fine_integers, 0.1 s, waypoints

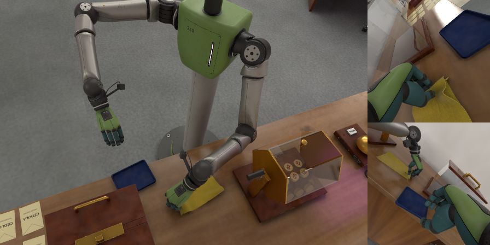R 595 -51 151, 11 22 -97, 38 89 25, 28, tips 15 25 124, 21 69 125, 4 69 125, -13 68 122, -28 71 109. L 622 263 16, 0 1 -100, -93 37 1, 1, tips 14 -36 124, 21 -52 126, 3 -53 127, -13 -48 122, -28 -49 109. Camera 928 447 1094, -49 -29 -82, -59 81 6
59532,-5060,15110,6139,29942,3737,2842,1473,2522,12441,2079,6865,12528,398,6862,12529,-1294,6842,12187,-2777,7073,10940,62189,26280,1615,-17593,25971,151,115,1436,-3617,12394,2133,-5188,12612,303,-5276,12681,-1302,-4770,12162,-2776,-4909,10923

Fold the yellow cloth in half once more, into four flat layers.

59535,-5006,15118,6105,29913,3840,2942,1492,2443,12443,2085,6943,12568,401,6856,12532,-1292,6848,12184,-2727,7128,10967,60482,27136,3567,-17668,25971,221,0,2078,-7796,9979,1786,-2407,11116,499,-3590,11800,-1279,-4727,12119,-2775,-4982,10921
